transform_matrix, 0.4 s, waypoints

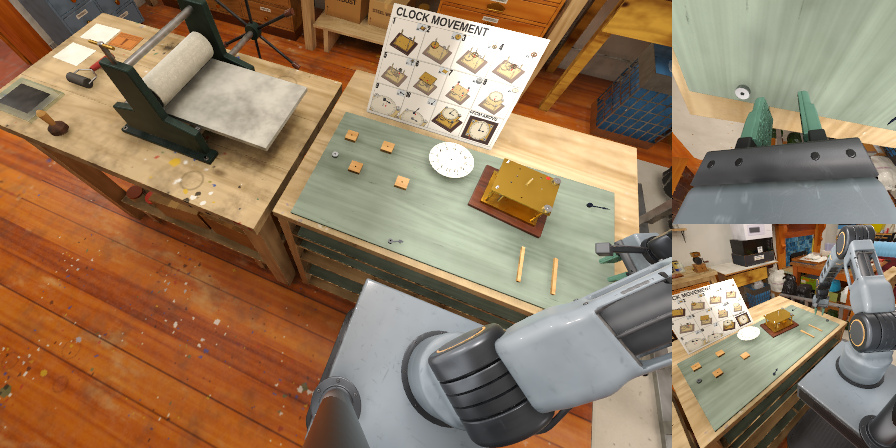R 444 -334 65, 0 0 -100, 90 44 0, 34. Base. Camera -3 190 729, 40 17 -90, 39 -92 0
matrix: -0.438 0.899 0.001 0.444 0.899 0.438 0.002 -0.334 0.001 0.001 -1.000 0.065; gripper: 0.034
base: 0.000 0.000 0.000

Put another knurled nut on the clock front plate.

matrix: -0.766 0.643 -0.002 0.390 0.643 0.766 -0.001 -0.355 0.001 -0.002 -1.000 0.043
